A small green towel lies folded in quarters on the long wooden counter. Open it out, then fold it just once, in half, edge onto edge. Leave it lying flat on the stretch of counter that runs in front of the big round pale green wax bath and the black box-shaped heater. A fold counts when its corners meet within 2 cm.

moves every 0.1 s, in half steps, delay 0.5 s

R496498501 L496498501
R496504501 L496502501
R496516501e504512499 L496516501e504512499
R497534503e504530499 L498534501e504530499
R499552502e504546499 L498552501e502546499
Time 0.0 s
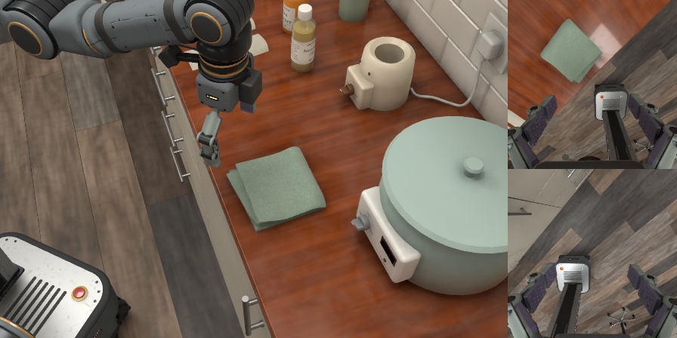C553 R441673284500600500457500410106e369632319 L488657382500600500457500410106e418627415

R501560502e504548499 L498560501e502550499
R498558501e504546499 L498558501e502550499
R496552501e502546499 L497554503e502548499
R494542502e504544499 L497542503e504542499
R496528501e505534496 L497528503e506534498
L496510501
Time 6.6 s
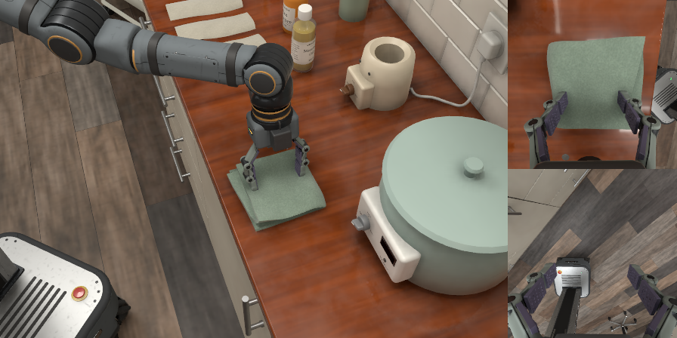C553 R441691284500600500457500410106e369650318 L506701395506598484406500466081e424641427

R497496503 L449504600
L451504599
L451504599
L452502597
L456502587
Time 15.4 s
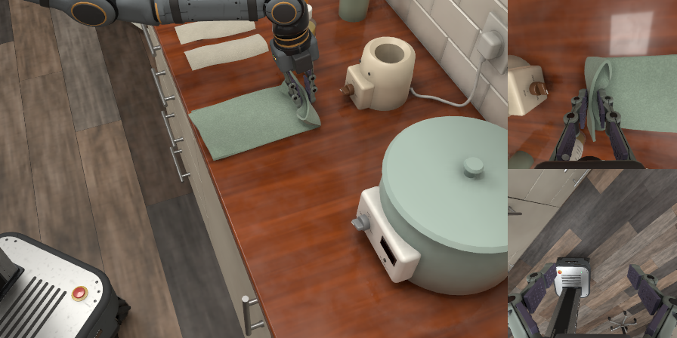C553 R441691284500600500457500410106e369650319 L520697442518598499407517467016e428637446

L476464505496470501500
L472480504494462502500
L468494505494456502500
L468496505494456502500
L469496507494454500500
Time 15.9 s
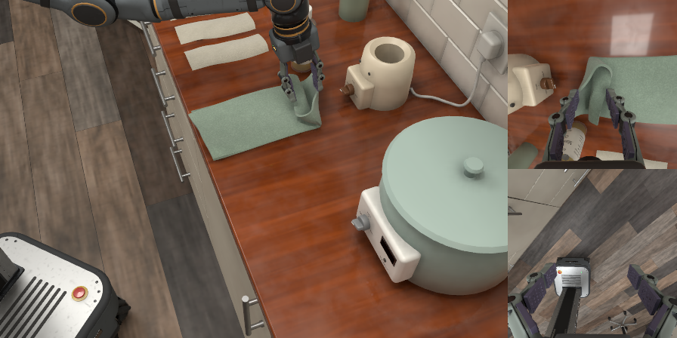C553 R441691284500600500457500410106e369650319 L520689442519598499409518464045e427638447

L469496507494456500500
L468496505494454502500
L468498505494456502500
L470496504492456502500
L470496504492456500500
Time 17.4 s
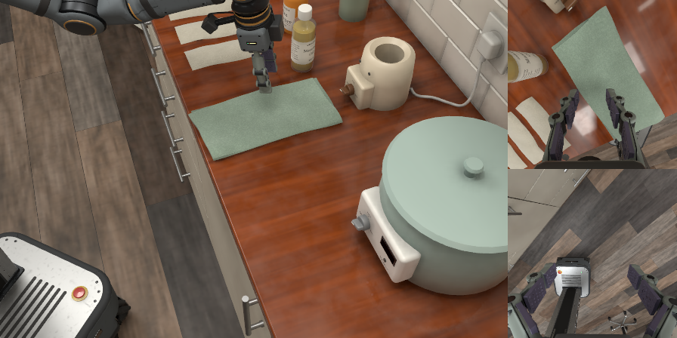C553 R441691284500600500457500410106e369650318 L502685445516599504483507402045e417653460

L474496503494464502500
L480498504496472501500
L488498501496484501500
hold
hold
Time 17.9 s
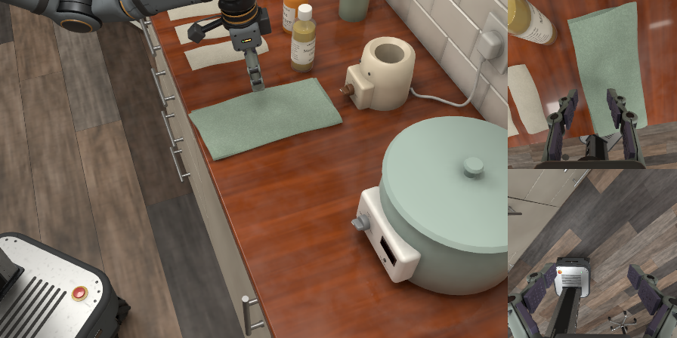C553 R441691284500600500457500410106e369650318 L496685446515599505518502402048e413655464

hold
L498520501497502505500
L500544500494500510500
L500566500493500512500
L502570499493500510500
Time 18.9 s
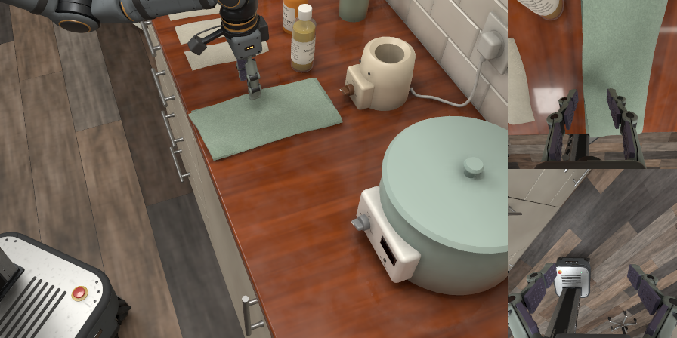C553 R441691284500600500457500410106e369650319 L493693447507600501534499406048e412656465

hold
hold
L496498499500500500494
L498496499
L499496496500500500488
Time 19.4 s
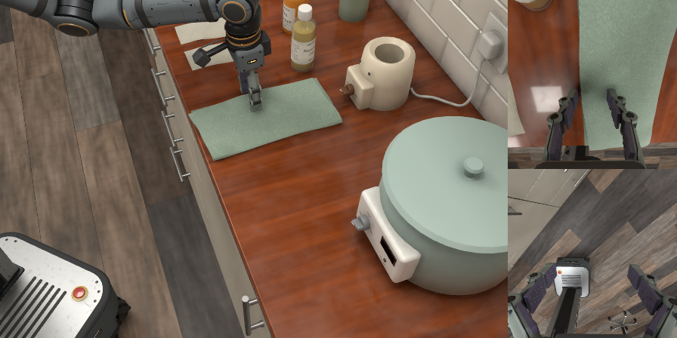C553 R441691284500600500457500410106e369650319 L494701447505600499534498406048e412657464

L501494496
L498494494500500500490
L500492494
L500490492502500499490
L500490492502500499490
L497492490500500500490
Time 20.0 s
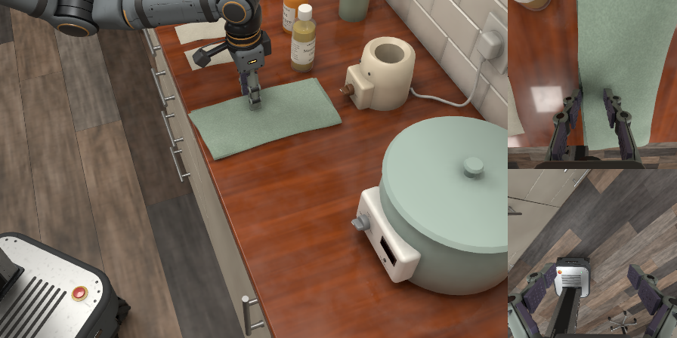C553 R441691284500600500457500410106e369650318 L494700447505600499534497406036e412657464

L499494490500500500492
L502496491500500500494
L500498494
L498498494
L497498497499500498500
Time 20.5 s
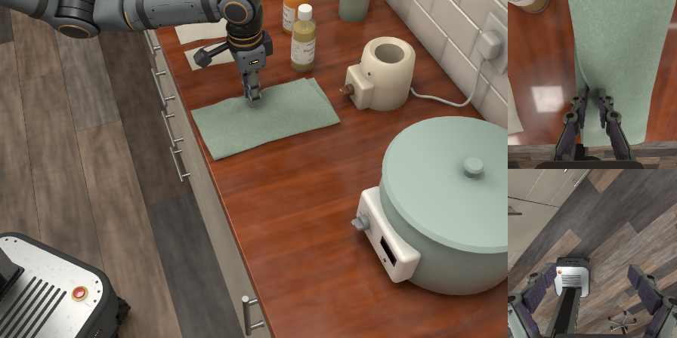C553 R442691284500600500457500410106e369650319 L494699445505600500534498406015e412657462

hold
L498498501499500498490
L498496501500500500500
hold
hold
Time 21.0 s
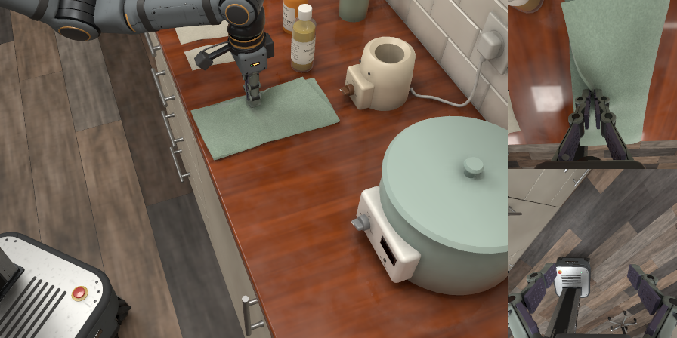C553 R442691284500600500457500410106e369650319 L495699444505600500534498406005e413657460

hold
L500488494
L502476485502500499500
L508460469505500496500
L510452454509500495500
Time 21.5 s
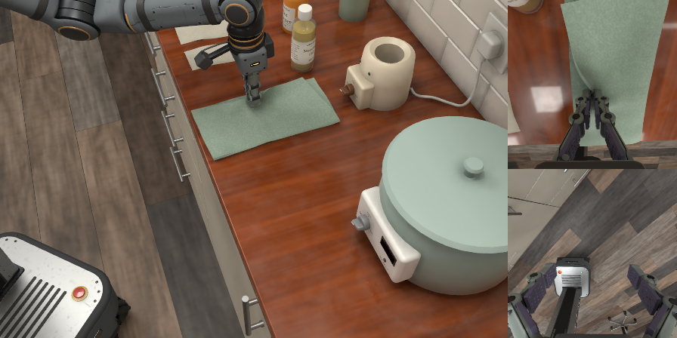C553 R441691284500600500457500410106e369650319 L495699444506600500534498406004e413657460

L518452437514500492500
L520460424520500490500
L525474412526500489500
L526484408527502486500
L525496406529502486500
L525504406527504484500
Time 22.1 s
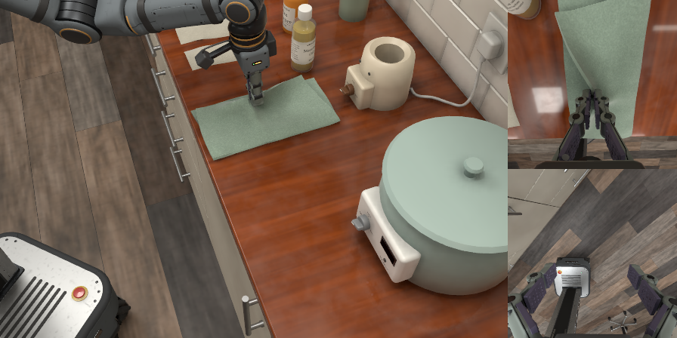C553 R442691284500600500457500410106e369650319 L497694439507600502534500406004e415656456

L526514409523504485500
L526520414517504485500
L522530425507504488500
L519536434497502488500
L513534451492502492500
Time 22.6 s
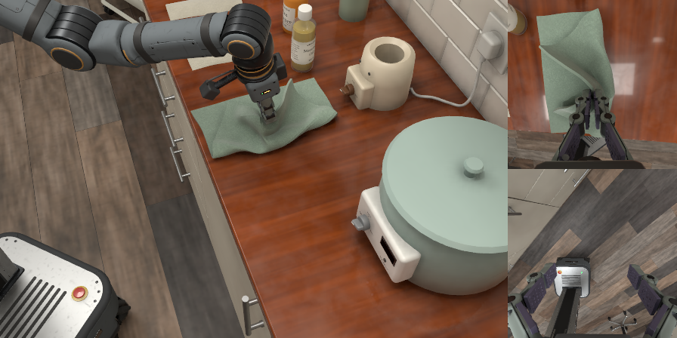C553 R442691284500600500457500410106e369650319 L503689421515597520534514407004e419653434

L507526467490500493500
L503514482
hold
hold
hold
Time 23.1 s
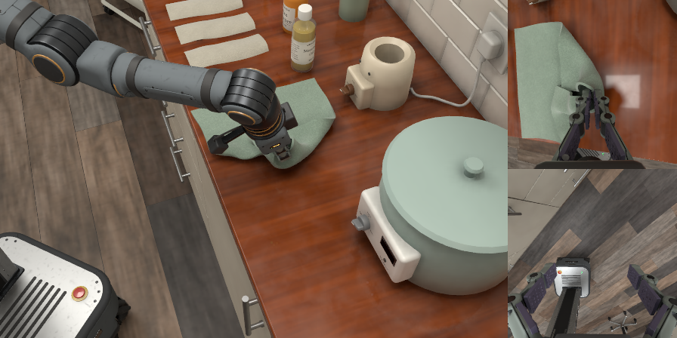C553 R441691284500600500457500410106e369650319 L509694402524592530534521408004e420643418

hold
hold
hold
L493496504
hold
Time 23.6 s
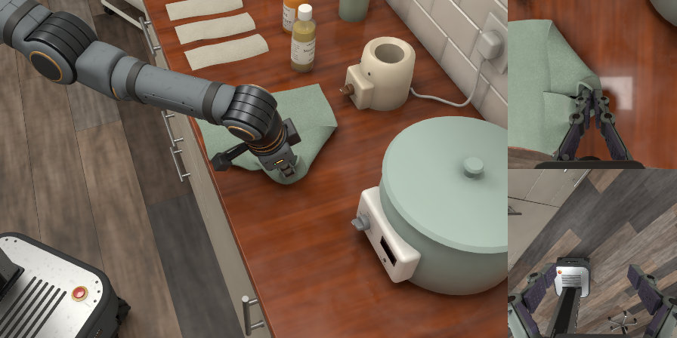C553 R441691284500600500457500410106e369650319 L511698397527593526534516407004e420641416

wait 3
L496496501500502500513
L496496501500502500521
L498496499
L498498492498500501525
L501502483492500500500
L504504476484500500500
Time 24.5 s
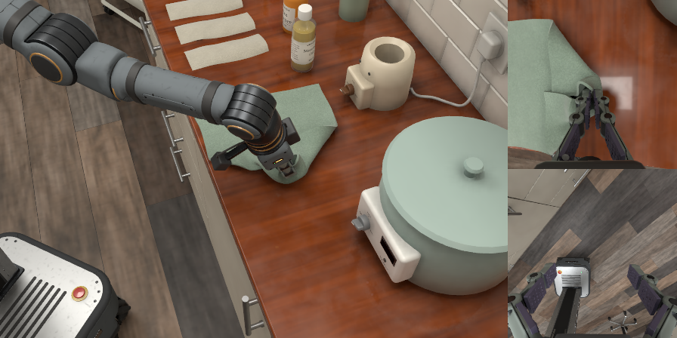C553 R441691284500600500457500410106e369650319 L510698398527593526534516407004e420642416

L507502475473500501500
L507502473465500502500
L509500473459500501500
L508500471457502502500
L509492473459502501500
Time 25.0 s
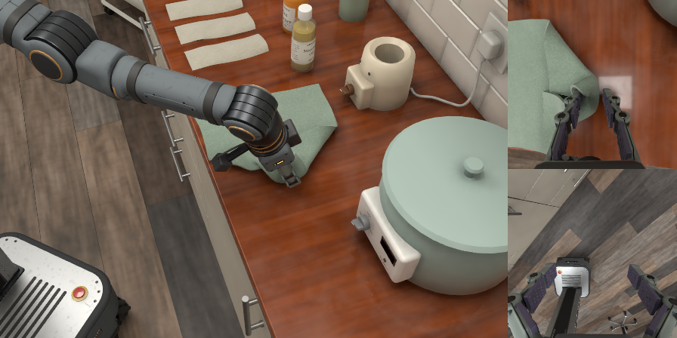C553 R441691284500600500457500410106e369650319 L511698396527593524533515407034e421640416

L506482477463502502500
L501460489475502501500
L495440505488504501500
L480438533501512504500
L467450561513520509500
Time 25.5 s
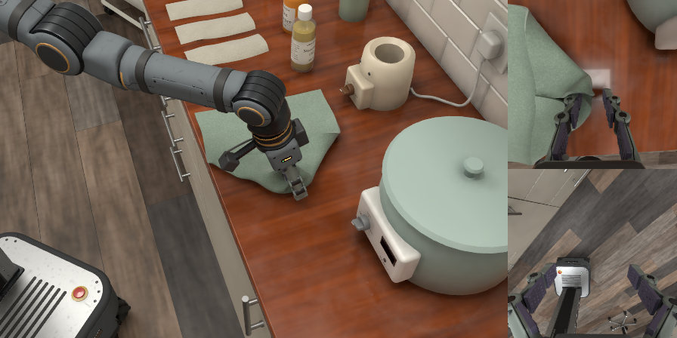C553 R441691284500600500457500410106e369650319 L513699390526597503534494406034e423639419

L455468583518528514500
L452476595523532514503
L451482599523534514503
L452484597523532514503
L459484582520528513500
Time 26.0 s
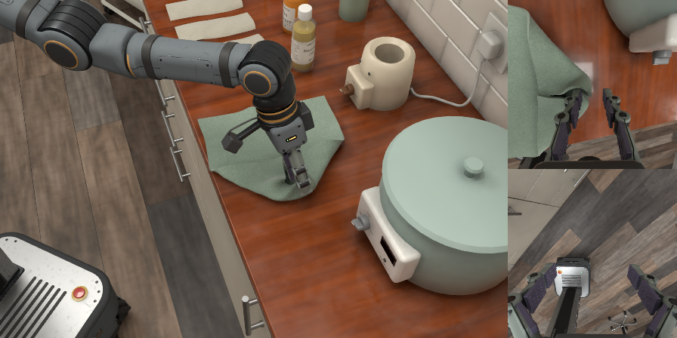C553 R442691284500600500457500410106e369650319 L515690388524596483531476408034e423641424

L468488563515520510500
L479492537510512507500
hold
hold
hold
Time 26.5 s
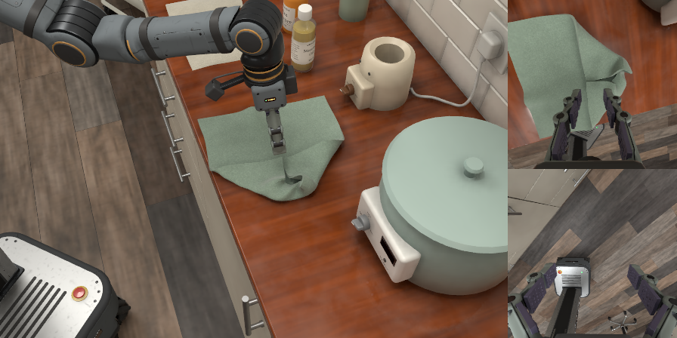C553 R441691284500600500457500410106e369650318 L505685408512599493509492401037e422648434

hold
hold
hold
hold
hold
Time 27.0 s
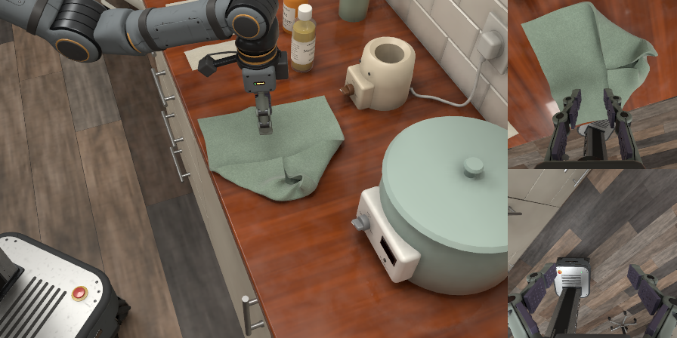C553 R441691284500600500457500410106e369650319 L501683416507600500500500400037e421649437

L499498498
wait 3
L497498503500508500500
L496502509500518500503
L496506516499530498500
L496508522499538498506
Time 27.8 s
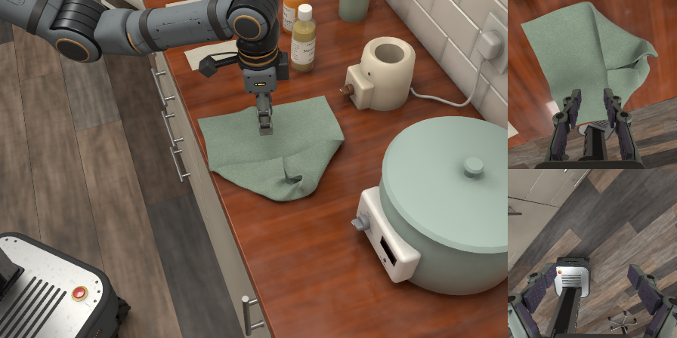C553 R441691284500600500457500410106e369650319 L501684416507600500500500400037e421649437

L496510524499544498500
L496510524499546498503
L496510522498546499500
L496510524500546500503
L496508524500546500500
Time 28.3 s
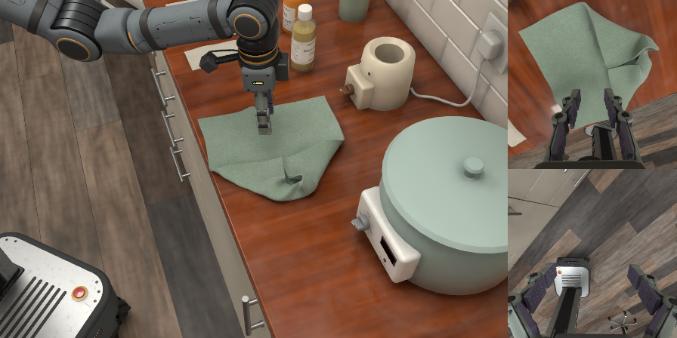C553 R441691284500600500457500410106e369650319 L501684417507600499491500400039e421649438

L496508524499546498500
L496510524499546498500
L496510522499546498505
L496510524499546498500
L496510522498546499504
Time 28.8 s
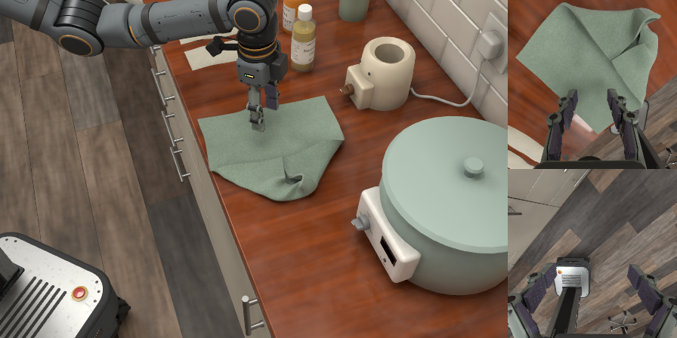C553 R441691284500600500457500410106e369650319 L501687422507600496457499410049e420651444

L496510524499544498500
L494510524500544500503
L494510523500546500500
L494510523500546500500
L495514520499540498500
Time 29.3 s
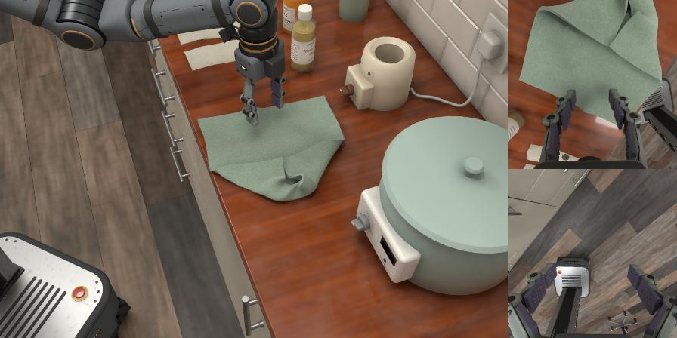C553 R441691284500600500457500410106e369650318 L501690428506600493425500434056e420652448

L497520518499532498500
L497532511499520498500
L497540505500510500500
L496540501
L498530499500500500503
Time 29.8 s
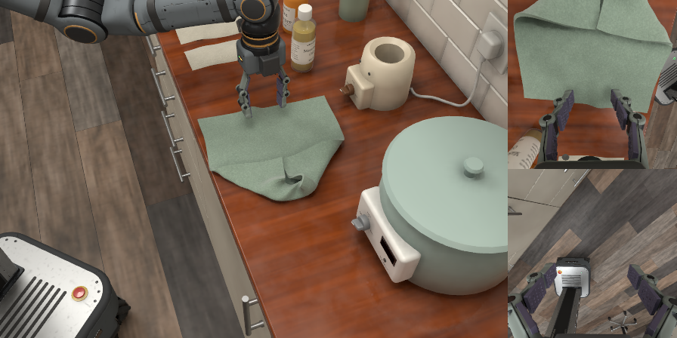C553 R441691284500600500457500410106e369650319 L501692433503600491408499462061e419651452

L497516503
L494506508499498498508
L490504517499494498500
L489504526500492500507
L488504532500488500500
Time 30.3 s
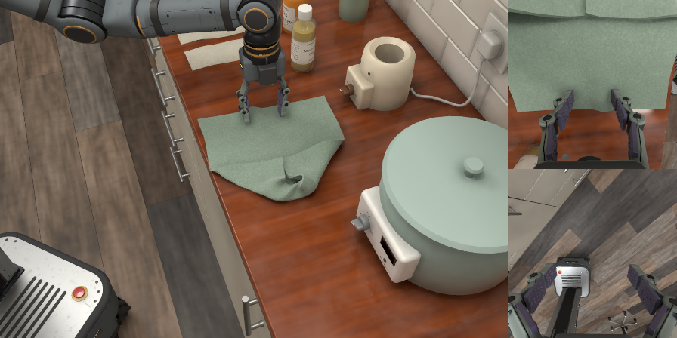C553 R442691284500600500457500410106e369650319 L500701435502599490403499477061e419652453

L488504537500488500505
L488502537500488500500
L488502532500490500500
L491502526500492500500
L493502519500494500500
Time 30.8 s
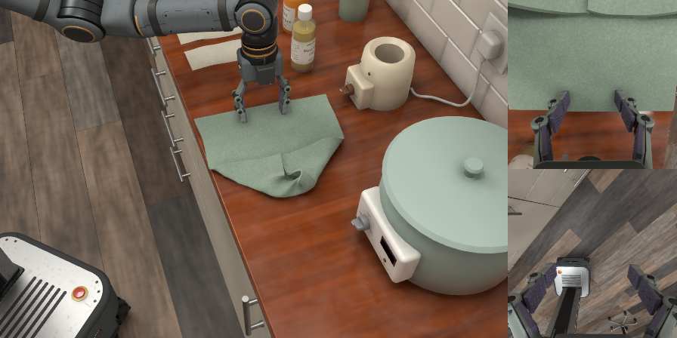C553 R441691284500600500457500410106e369650319 L500703438503599490404500473074e417653455

L493502512
hold
hold
hold
L496480501
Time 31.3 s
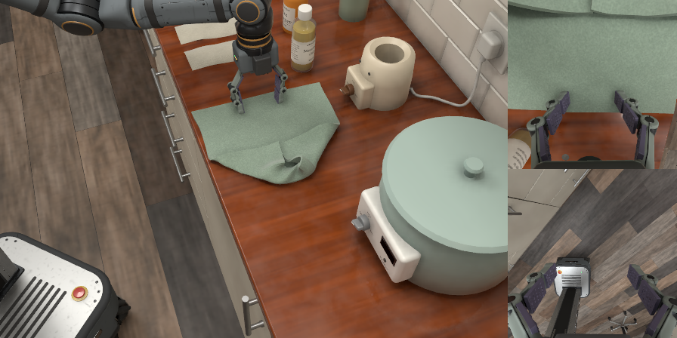C553 R441691284500600500457500410106e369650318 L498703445504599490406500466078e415655461

L498460499502498501493
L502442491502490499500
L505438480500480500486
L507452467501470502500
L511466459501462502489
L512480455502458501500
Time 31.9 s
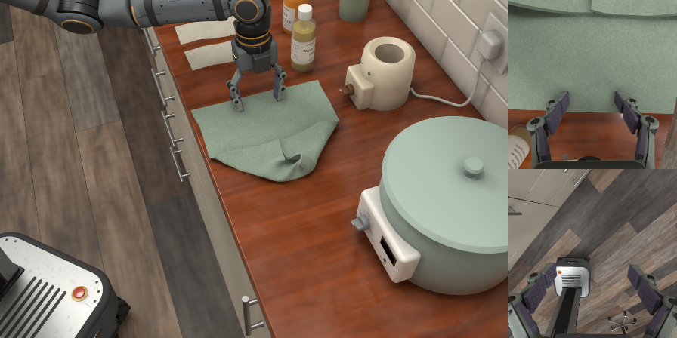C553 R441691284500600500457500410106e369650318 L498703445504599490406500465078e415655462

L514484454502456501486
L514482453502458501500
L514482454501458502486
L512482455502458499500
L512484455502456499485
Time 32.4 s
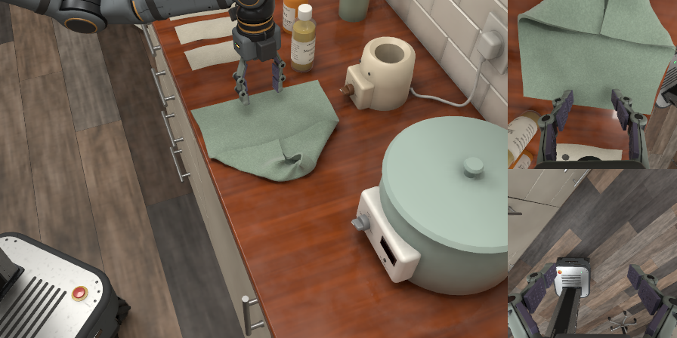C553 R441691284500600500457500410106e369650319 L499692441505599491413499450059e418652459

L512482453502456499500
L512482455500458500491
L510484462500466500500
L507488473500474500500
L502492485
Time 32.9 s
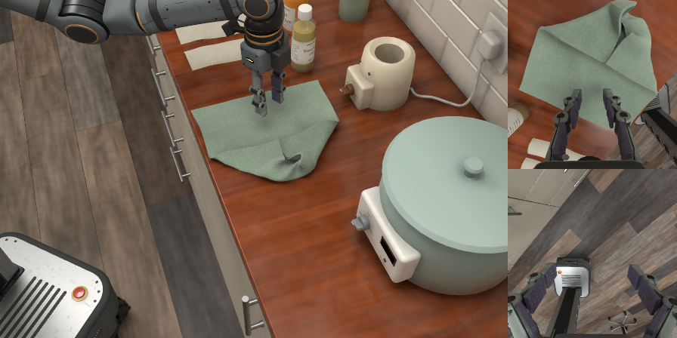C553 R442691284500600500457500410106e369650319 L503689432505600494432499427036e421649449

L498496494500494500500
hold
hold
hold
L496510499495500504496
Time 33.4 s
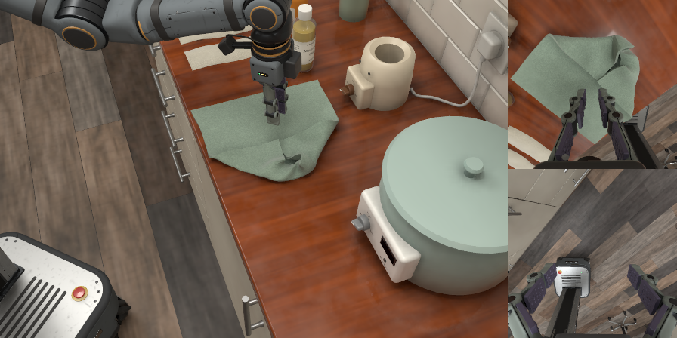C553 R442691284500600500457500410106e369650319 L507686422506600497460500408021e424645440

L493526498490502507494
L493542496486502508500
L491552496486502508500
L493554498
L494552500
L496540499
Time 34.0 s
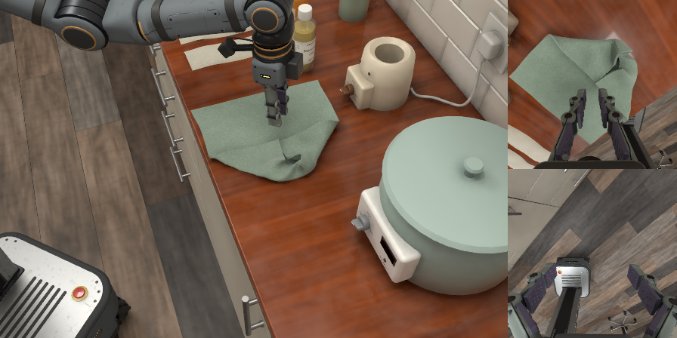C553 R441691284500600500457500410106e369650319 L507686421506600496462499407021e425644439

L495530497499500498514
L492514494
L490504486500500500528
L487502483
L488502480500500500536
